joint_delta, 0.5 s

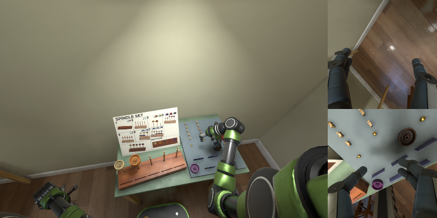R joints 30 3 106 42 -106 102, 456 -357 938, -1 1 -100, -49 -87 0, 67, tips 0 -42 145, 12 41 147, -12 41 147. L joints 54 3 75 -6 -92 -14, 322 558 741, 30 29 -91, -71 -57 -42, 126, tips 0 75 145, 12 -74 147, -12 -74 147. Torso joints 713. Base. Head -9 49. Camera 110 -11 1716, 65 -10 -75, -15 -99 0

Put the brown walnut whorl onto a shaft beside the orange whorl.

R601566327483527355501t500499500i500500500m500500500 B500500500
